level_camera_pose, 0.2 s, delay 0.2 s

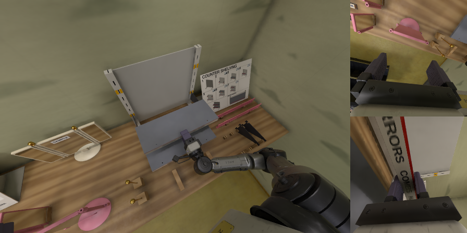R 47 568 246, -45 -1 89, 0 -100 -1, 28. L -389 327 -108, 0 100 0, 82 0 57, 94. Head -35 58. Camera 737, 0 85 53, 100 0 0
R512642311455499589500400499028 L403582223500600500582500557094 E500500

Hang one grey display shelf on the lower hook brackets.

R506642323455497589501400498000 E501500
